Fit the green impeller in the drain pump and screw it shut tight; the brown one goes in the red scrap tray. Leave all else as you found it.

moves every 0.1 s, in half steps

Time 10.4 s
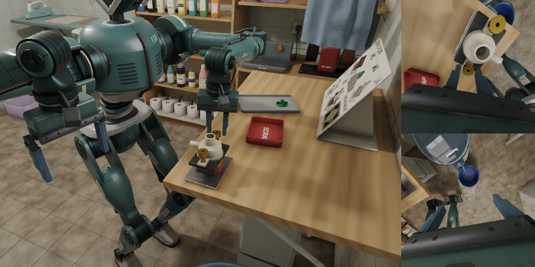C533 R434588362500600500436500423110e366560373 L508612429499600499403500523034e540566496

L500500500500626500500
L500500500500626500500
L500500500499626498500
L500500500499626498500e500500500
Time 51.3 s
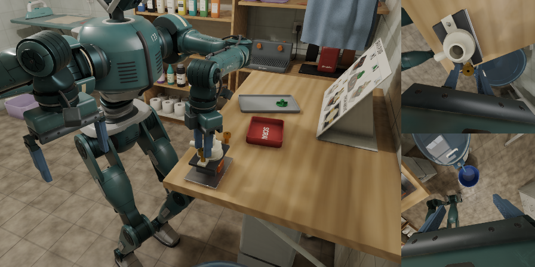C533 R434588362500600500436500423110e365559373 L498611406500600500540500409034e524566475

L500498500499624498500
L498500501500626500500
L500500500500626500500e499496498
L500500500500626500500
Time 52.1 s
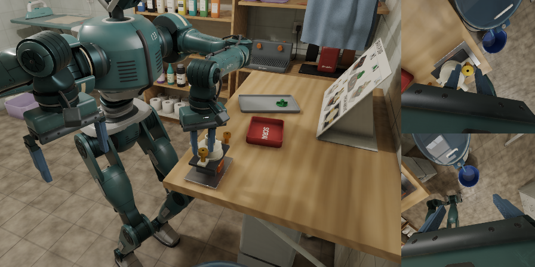C533 R434588362500600500436500423110e365559373 L497611406499600500402499480033e524566475

L502500499499626498500
L500500500499626498500
L500500500499626498500e499496498
L500500500502626499500
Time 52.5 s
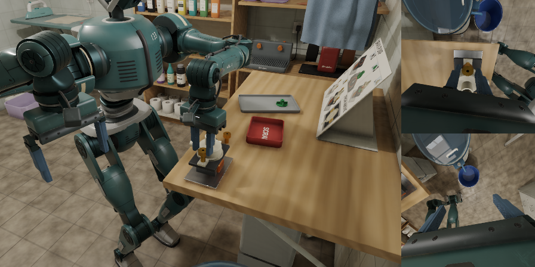C533 R434588362500600500436500423110e365559373 L497611406500600500424500565033e524566475

L500500500502626499500
L500500500500626500500
L500500500500626500500e501496502
L500500500499626498500
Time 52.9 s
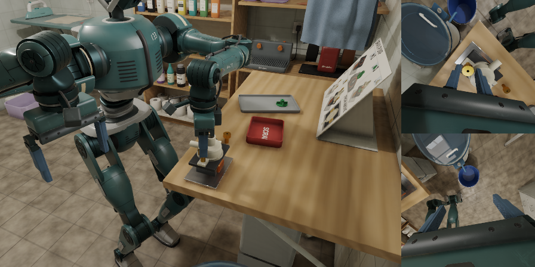C533 R434588362500600500436500423110e365559373 L497611406500600500503500600033e524566475

L500500500499626498500
L500500500500626500500
L502500499500624500495e499494498
L500500500500624500500
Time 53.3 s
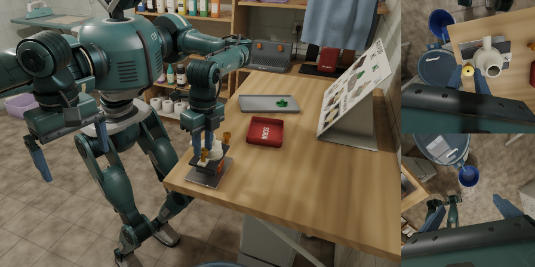C533 R434588362500600500436500423110e365559373 L498611406500600500580500560028e524566475

L500500500500610500488
L500500500500528500500
L500500500500436500500
L500500500500384500500e501498502
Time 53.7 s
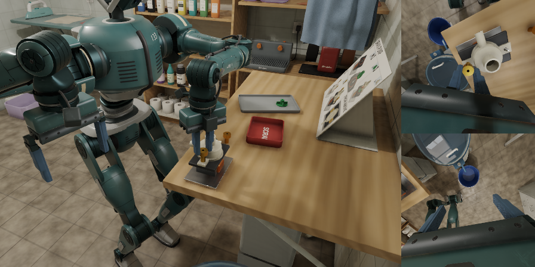C533 R434588362500600500436500423110e365559373 L498611406500600500580500559026e524566475

L500500500500374500500
L500500500500374500500
L500500500498374501500e499496498
Re498498501 L500500500498374501500
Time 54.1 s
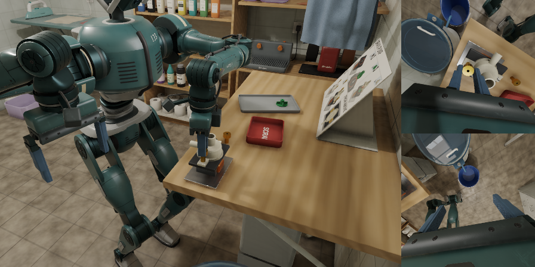C533 R434588362500600500436500423110e365560373 L497611406500600500504500600026e524566475

L500500500498374501500
L500500500501374502500
L500500500501374502500
L500500500500374500500
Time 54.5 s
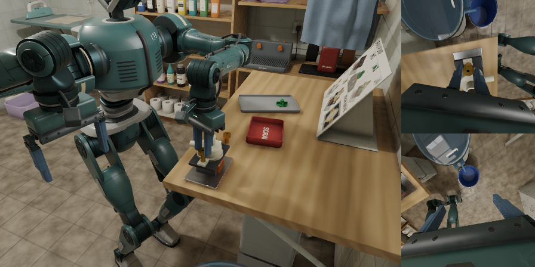C533 R434588362500600500436500423110e365559373 L498611406500600500424500565026e524565475

L500500500500374500500
L500500500500374500500
L500500500500374500500e502498504
L500500500498374501500
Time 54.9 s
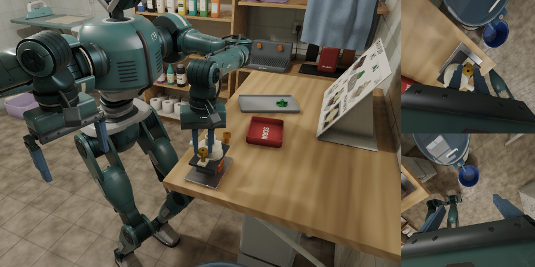C533 R434588362500600500436500423110e365559373 L498611406500600500402500481026e524566475

L500500500498374501500
L500500500500374500500e501500502
L500500500501374502500
L500500500499374503500
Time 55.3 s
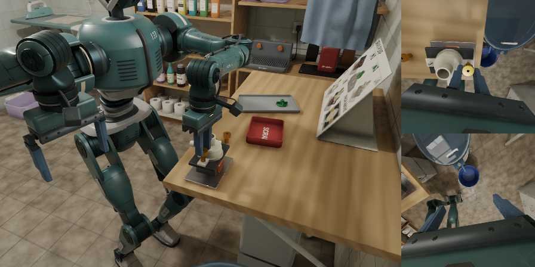C533 R434588362500600500436500423110e365558374 L498611406500600500454500411026e524566475

L500500500498374501500e500496500
L500500500500374500500
L500500500500374500500
L500500500498374501500
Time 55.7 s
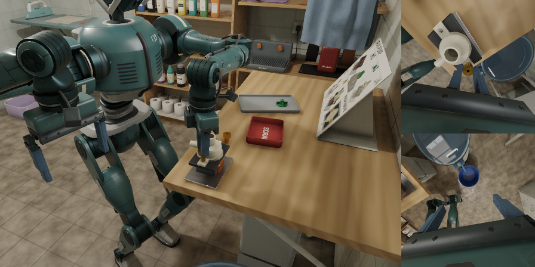C533 R434588362500600500436500423110e366560373 L498611406500600500540500408026e524566475

L500500500498384501500
L500500500500424500500
L500500500500468500500
hold
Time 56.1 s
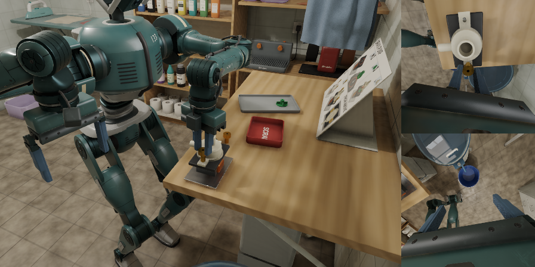C533 R434588362500600500436500423110e366560373 L498611406500600500576500436026e524566475

hold
L500500500500550500515
L500500500500600500507
L500500500500624500500
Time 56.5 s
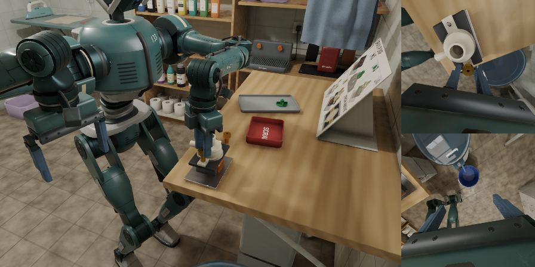C533 R434588362500600500436500423110e366560373 L498611406500600500541500409033e524567475

L500500500500624500500e500496500
L500500500500624500500
L500500500499626498500
L500500500500626500500
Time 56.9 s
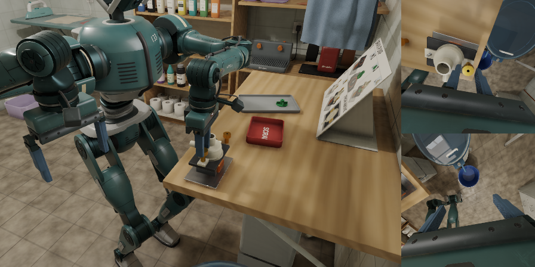C533 R434588362500600500436500423110e365560373 L497611406500600500454500411033e524567475

L500500500500624500500e499496498
L500500500500624500500
L500500500499624498500
L500500500500624500500
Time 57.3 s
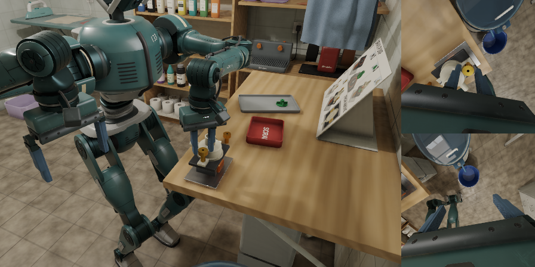C533 R434588362500600500436500423110e365560373 L497611406500600500402500479033e524567475

L500500500500624500500e499496498
L500500500500624500500
L500500500499626498500
L500500500499626498500
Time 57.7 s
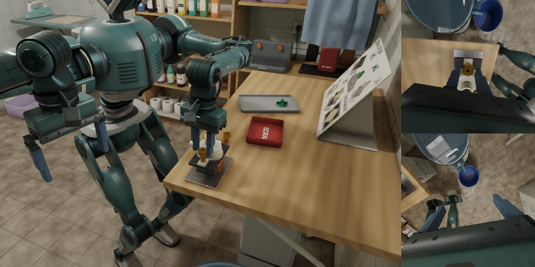C533 R434588362500600500436500423110e365560373 L497611406500600500422500563033e524567475

L500500500499624498500e499496498
L500500500502624499500
L500500500502626499500
L500500500500624500500
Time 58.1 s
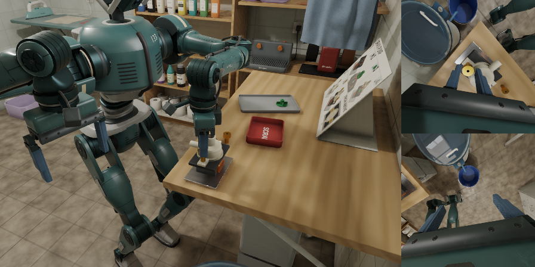C533 R434588362500600500436500423110e366560373 L497611406500600500500500600033e524567475

L500500500500624500500e500496500
L500500500500624500500
L499500498500626500496
L500500500500626500500
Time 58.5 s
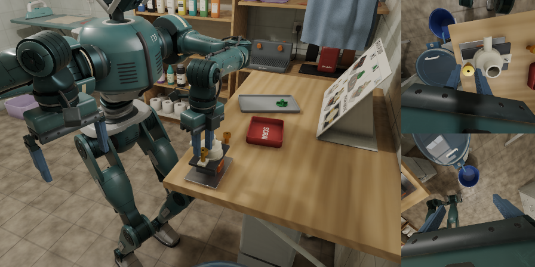C533 R434588362500600500436500423110e366560373 L497611406500600501578500563029e524567475

L500500500499616498500e500494500
L500500500499574498500
L500500500500530500500
hold
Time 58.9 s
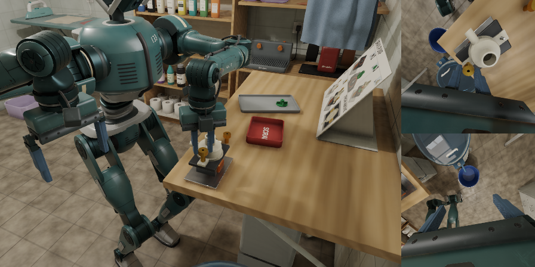C533 R434588362500600500436500423110e366560373 L497611406500600500597500523029e524566475

hold
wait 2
L500500500500450500486
L500500500500402500500
L500500500498378501500
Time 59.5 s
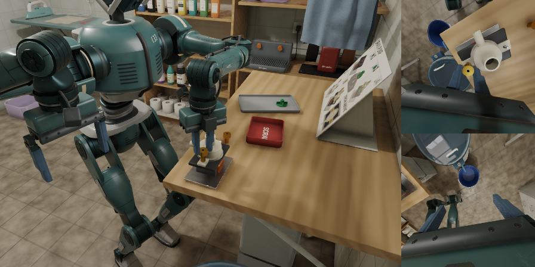C533 R434588362500600500436500423110e366560373 L498611406500600500584500554026e524567475

L500500500498376501500e503498503
L500500500500374500500
L500500500501376502500
L500500500499374503500e499498498
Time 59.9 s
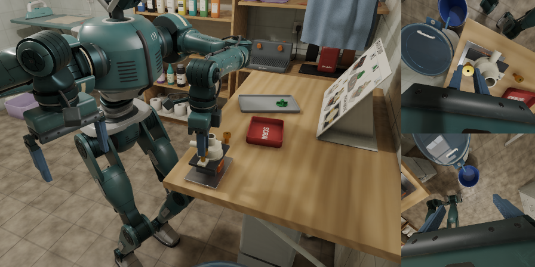C533 R434588362500600500436500423110e365559373 L498611406500600500512500599026e524567475

L498500501500374500500
L500500500500376500500
L500500500500376500500
L500500500500376500500
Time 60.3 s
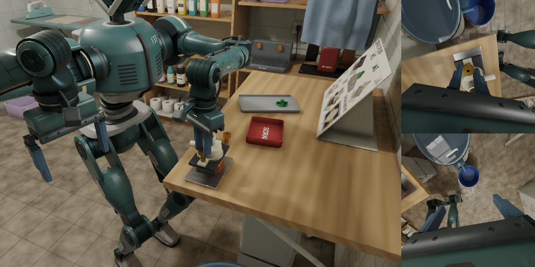C533 R434588362500600500436500423110e366560373 L498611406500600500430500571026e524567475

L500500500500374500500e499494498
L500500500500374500500
L500500500498376501500
L500500500498376501500
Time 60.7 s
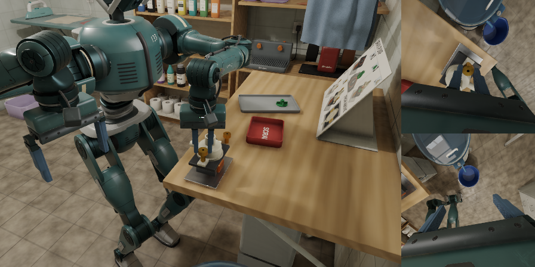C533 R434588362500600500436500423110e366560373 L498611406500600500400500490026e524567475

L500500500500376500500e501498502
L500500500501374502500
L500500500499374503500
L500500500498374501500e499498498
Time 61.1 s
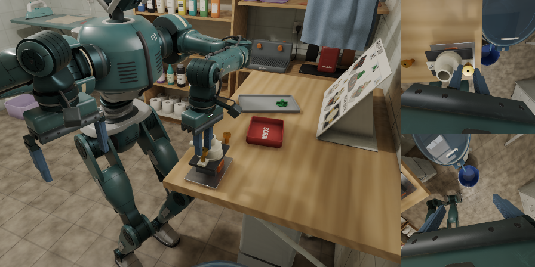C533 R434588362500600500436500423110e365559373 L498611406500600500445500417026e524567475

L500500500500376500500
L500498500498376501500
L500498500498376501500
L500496500500374500500e500496500
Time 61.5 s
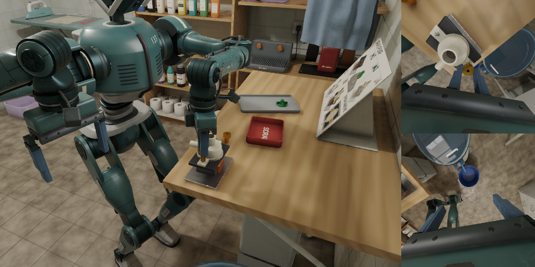C533 R434588362500600500436500423110e366560373 L498611406500600500530500405026e524567475

L498496501500382500500
L500498500500424500500
hold
hold
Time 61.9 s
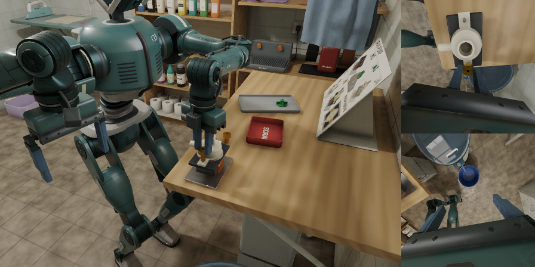C533 R434588362500600500436500423110e365560373 L498611406500600500576500435026e524567475

hold
L500482500500504500500
L499460503500510500500
L501432513500518500500
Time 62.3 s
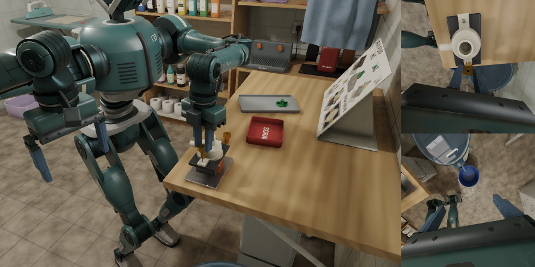C533 R434588362500600500436500423110e366560373 L498607406500600500574500433026e524565475

L503420529500524500500e511442521
L510436561500524500500e535442548
L513466590500524500500e553450575
L515500609501526502500e563480589
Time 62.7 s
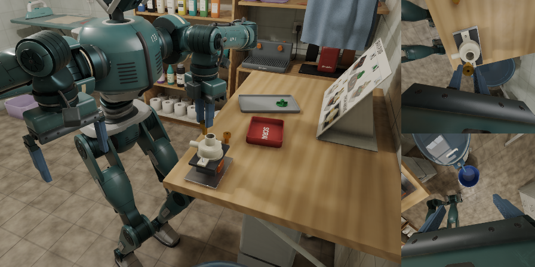C533 R434588362500600500436500423110e366560373 L499594417500600499561499421026e530554484

L514520613503526501500e558504588
L513530614503526501500e555522590
L514534611503526501500e545524587
L512550603503526501500
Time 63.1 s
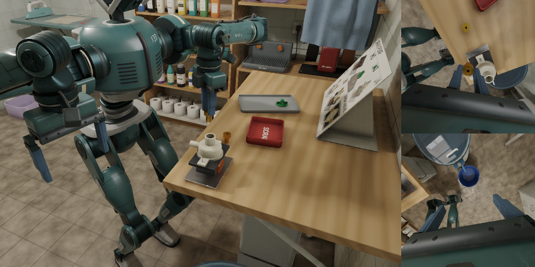C533 R434588362500600500436500423110e366560373 L502599440500600499546499411026e541557503

L511570589503526501500
L507592564503526501500
L504600542501526502500
L500594522500522500500
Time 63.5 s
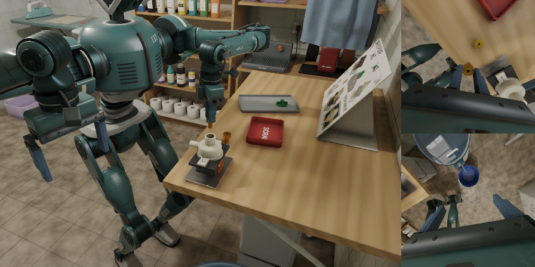C533 R434588362500600500436500423110e366560373 L504617454500600500528500404026e546567515

L500576511500518500500
L499552503
L500530500
L500512500
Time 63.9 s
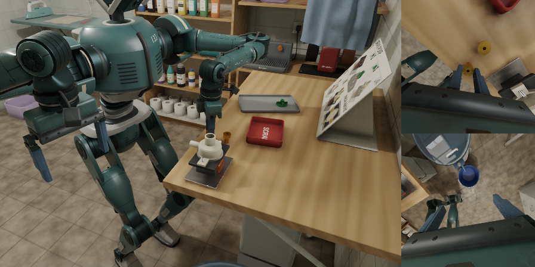C533 R434588362500600500436500423110e366560373 L504629455500600500520501402026e547574516

hold
hold
L500500500500500500514
L500500500500500500513
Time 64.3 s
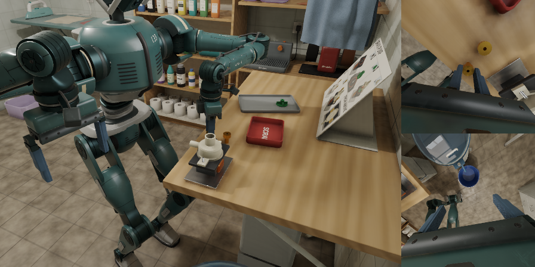C533 R434588362500600500436500423110e366560373 L504629455500600500520500402030e547574517

hold
hold
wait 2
L500486500500506500504
L502468499500512500500
